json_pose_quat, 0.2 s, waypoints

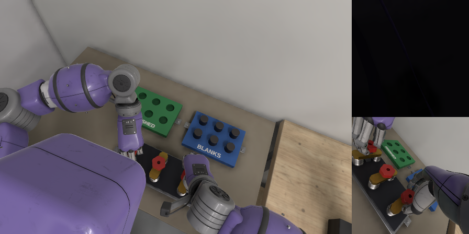R 423 -94 102, 0 0 -100, 91 42 0, 44, tips 15 17 125, 24 77 125, 6 75 125, -10 40 66. L 422 95 103, 0 -1 -100, 84 54 0, 44, tips 15 -17 125, 24 -77 125, 6 -76 126, -10 -40 66. Camera 262 -84 709, 46 15 -87, 42 -91 7
{"right": {"position": [0.423, -0.094, 0.102], "rotation": [0.001, 0.541, 0.841, 0.001], "gripper": 0.044, "thumb": [0.015, 0.017, 0.125], "index": [0.024, 0.077, 0.125], "middle": [0.006, 0.075, 0.125], "ring": [-0.010, 0.040, 0.066]}, "left": {"position": [0.422, 0.095, 0.103], "rotation": [0.001, 0.481, 0.877, -0.003], "gripper": 0.044, "thumb": [0.015, -0.017, 0.125], "index": [0.024, -0.077, 0.125], "middle": [0.006, -0.076, 0.126], "ring": [-0.010, -0.040, 0.066]}}

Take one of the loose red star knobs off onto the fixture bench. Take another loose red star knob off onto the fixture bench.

{"right": {"position": [0.422, -0.094, 0.101], "rotation": [-0.001, 0.467, 0.884, -0.001], "gripper": 0.020, "thumb": [0.015, 0.025, 0.125], "index": [0.024, 0.068, 0.125], "middle": [0.006, 0.069, 0.125]}, "left": {"position": [0.423, 0.096, 0.103], "rotation": [-0.001, 0.405, 0.914, 0.001], "gripper": 0.021, "thumb": [0.015, -0.023, 0.124], "index": [0.024, -0.067, 0.125], "middle": [0.006, -0.066, 0.126]}}
